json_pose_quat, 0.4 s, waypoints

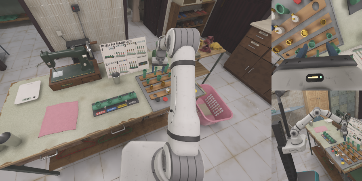R 705 -15 162, -1 0 -100, 3 100 0, 65. Camera -1 151 805, 62 1 -78, 1 -100 0
{"arm": {"position": [0.705, -0.015, 0.162], "rotation": [0.004, -0.017, -1.000, -0.002], "gripper": 0.065}}

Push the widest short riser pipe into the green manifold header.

{"arm": {"position": [0.750, -0.047, 0.114], "rotation": [0.001, -0.017, -1.000, -0.001]}}
